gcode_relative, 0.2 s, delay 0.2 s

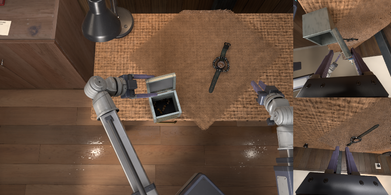R 465 -572 137, 50 -48 -72, 70 72 0, 19. L 747 -259 174, -42 -71 -57, 80 -58 14, 58. Camera 547 -47 1090, 19 -17 -97, -70 -71 -1

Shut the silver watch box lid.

T2 G91 G1 X-13.6 Y7.8 Z-1.7 A-2.4 B-5.5 C-4.1 S58.4
